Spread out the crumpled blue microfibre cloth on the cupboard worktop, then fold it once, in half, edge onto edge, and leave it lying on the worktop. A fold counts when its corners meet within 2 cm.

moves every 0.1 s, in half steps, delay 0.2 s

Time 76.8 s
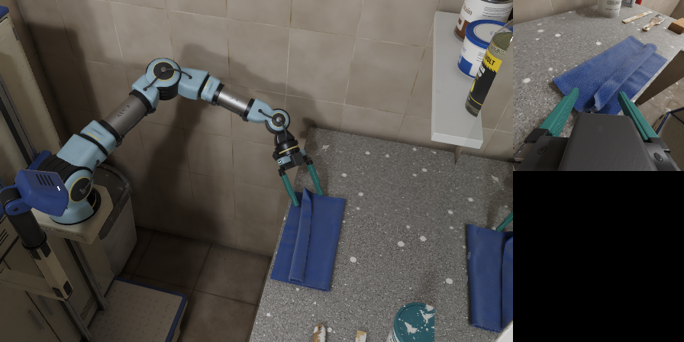C548 R540777477539562431413500451076e431714537

R487458509507490510500
R492462496511486514500
R497470482515484517500
R499478476517482520500
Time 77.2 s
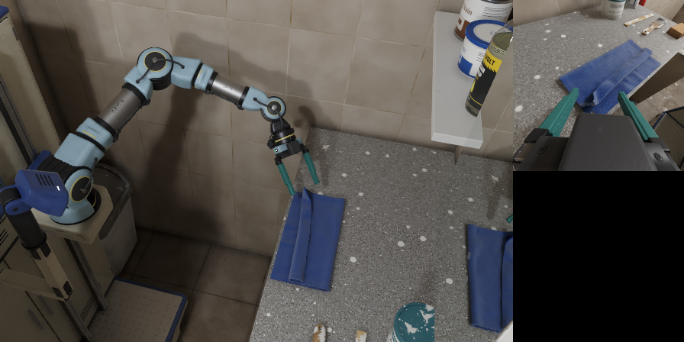C548 R538768479539567437417497444076e428701534

R502486469517480523500
R504492468517478523500
R505496466518478521500
R506498464518478521500
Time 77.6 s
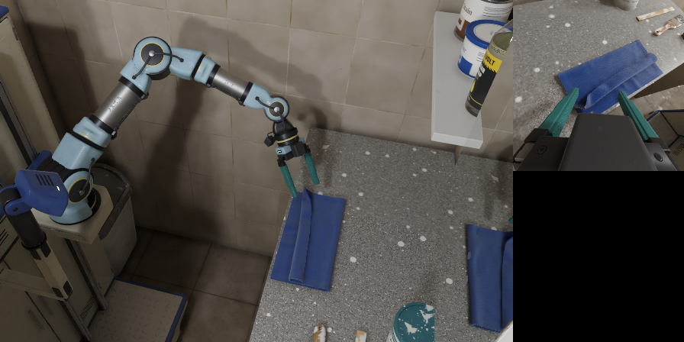C548 R538765473536580452427491432076e432685520

R506502464518478521500
R506502464518478521500
R506500461518478521500
R506502464518480521500
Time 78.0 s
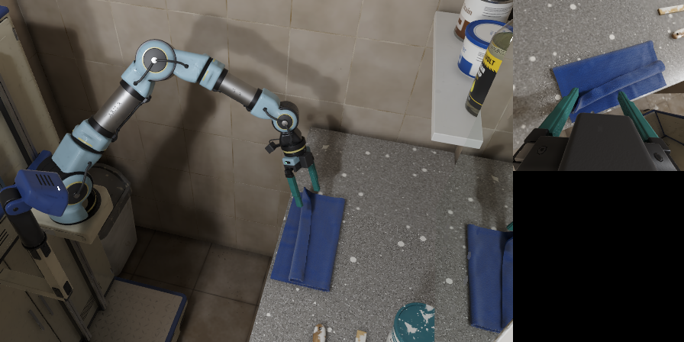C548 R540765465528591469442490419076e439676501

R506502464518480521500
R504502462518478521500
R503502463517478520500
R504500465516480518500
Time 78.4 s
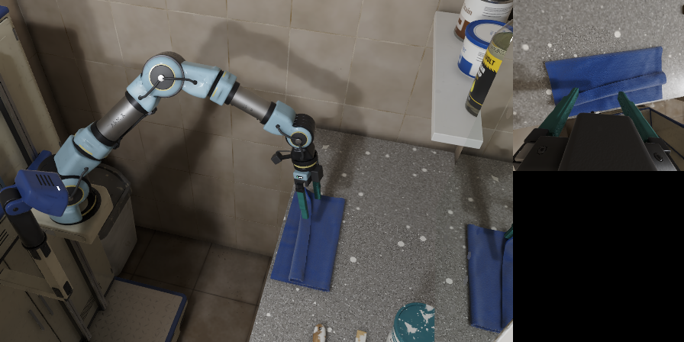C548 R541766457516597485457493410076e447676485

R504498468515482517500
R501500472512484516500
R500500480509488513500
R501500484509492508500
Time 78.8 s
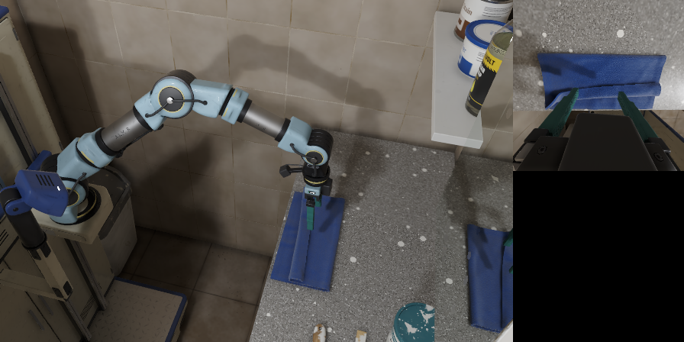C548 R542766450504600496471498404076e454681472

R500498490505496504500
R499498496501498502500
R498498501
hold
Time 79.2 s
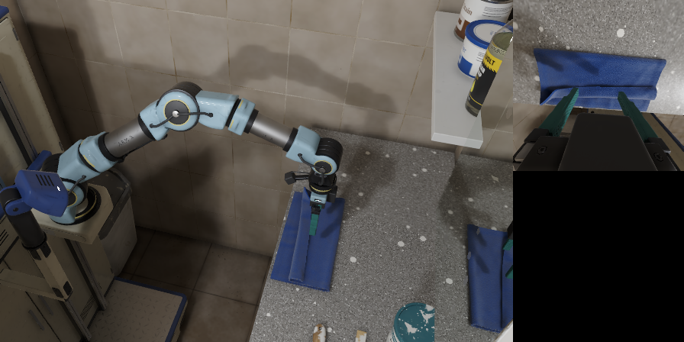C548 R543766448500600500475500403076e457683468

hold
hold
hold
R500500503
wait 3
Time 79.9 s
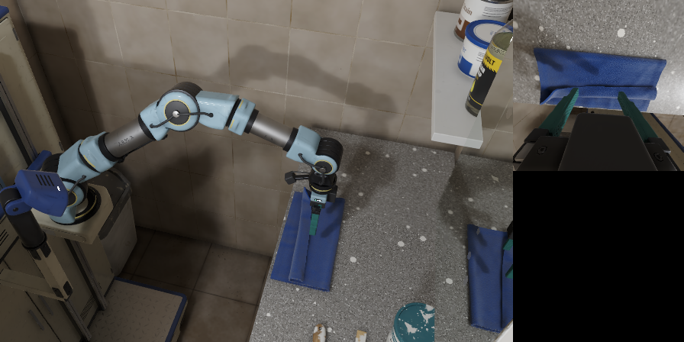C548 R543767448500600500475500403076e457684468

R502512486
R504528472
R504538462500498500500
R504540462
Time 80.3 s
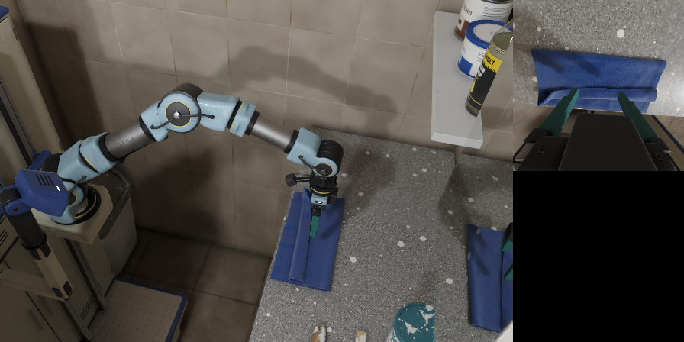C548 R543770445500600500475500403076e459685467

R504542472500498500500
R501538484
R492532496
R483524500
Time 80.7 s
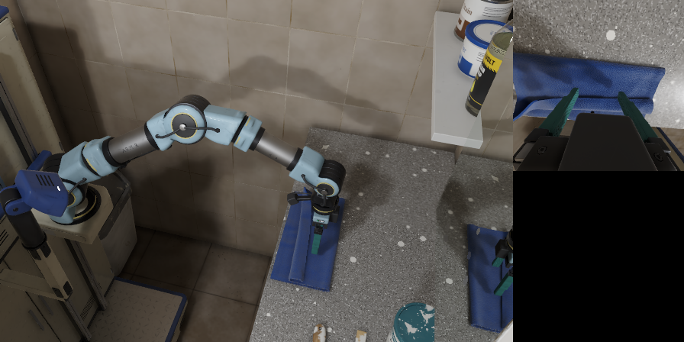C548 R544779439500600500477500403076e462690463

R470512507e487480519
R458502511
R458498511
R466496508
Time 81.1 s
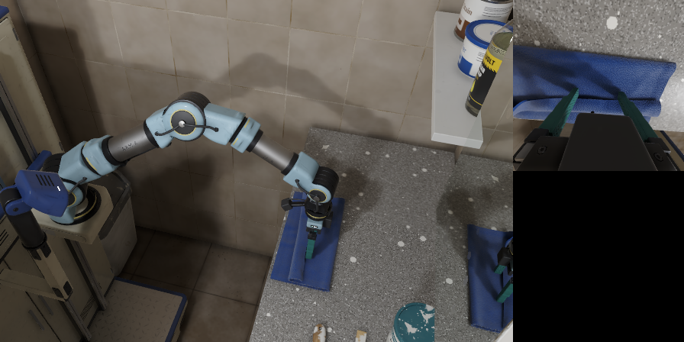C548 R538783440500600500477500403076e459686467

R480498507
hold
hold
hold
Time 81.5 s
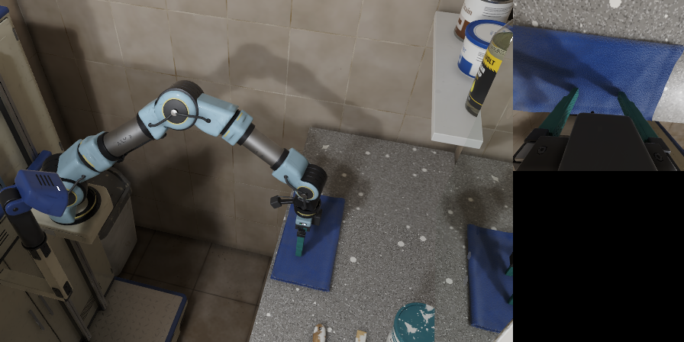C548 R534783441500600500477500403076e456682468

R499498498
R499488498500500500504
R497470500
R496450501
R494436502
R484430509
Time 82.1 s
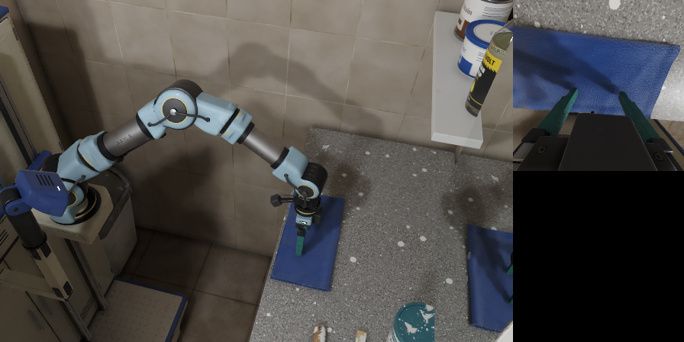C548 R534779441500600500477500403080e454680468

R470426517
R455432526
R443442534
R443452537
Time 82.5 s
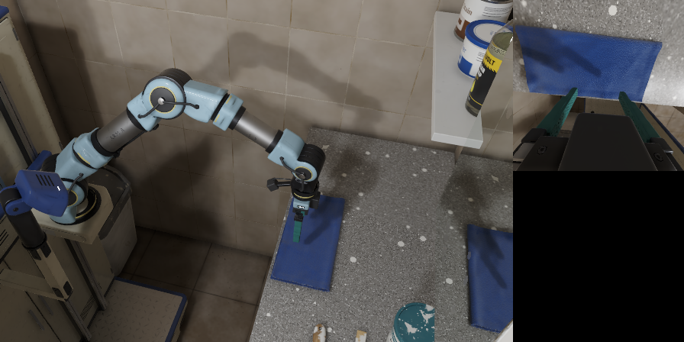C548 R529764444500600500477500403080e446670470

R450460530
R459470525
R470476520
R481484511
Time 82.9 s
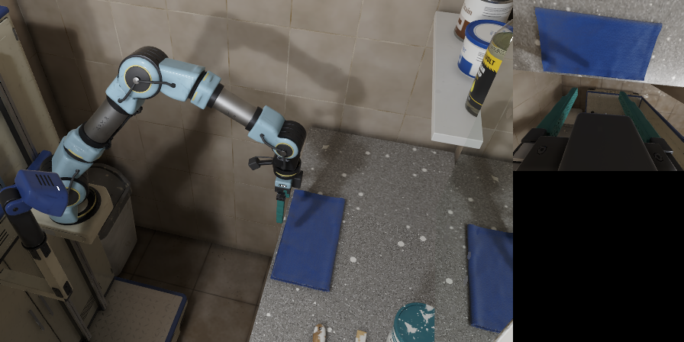C548 R518754451500600500476500403080e434660473

hold
hold
hold
hold
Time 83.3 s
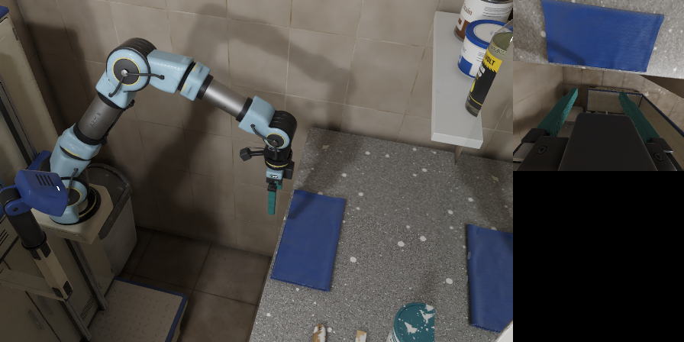C548 R514751453500600500477500403080e432658474

hold
hold
R499500498
hold
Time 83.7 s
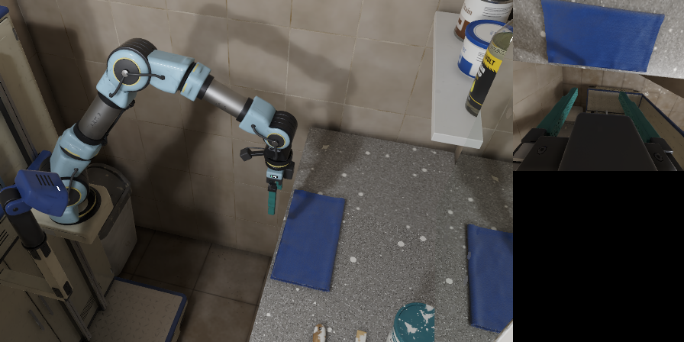C548 R514752453500600500477500403080e432658474

hold
hold
hold
hold
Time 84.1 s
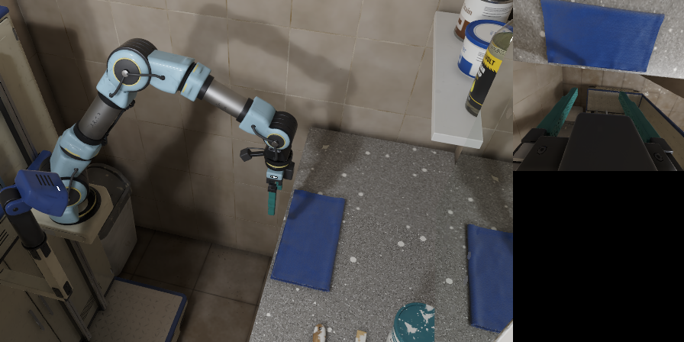C548 R514752453500600500477500403080e432658474

done
